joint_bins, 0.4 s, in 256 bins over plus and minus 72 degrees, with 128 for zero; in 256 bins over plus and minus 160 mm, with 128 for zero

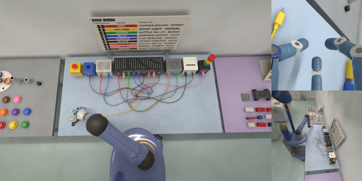R joints -50 47 5 123 -10 -46 57, 362 481 79, 36 75 -56, 90 -11 43, 31, tips 0 -24 147, 21 12 147, -20 12 146. Torso joints 590. Base. Camera 189 39 1264, 26 0 -97, -3 -100 0

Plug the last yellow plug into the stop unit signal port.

133 135 131 127 94 128 129 56 128 128 128 128 128 128 128 128 128 129 128 128 128
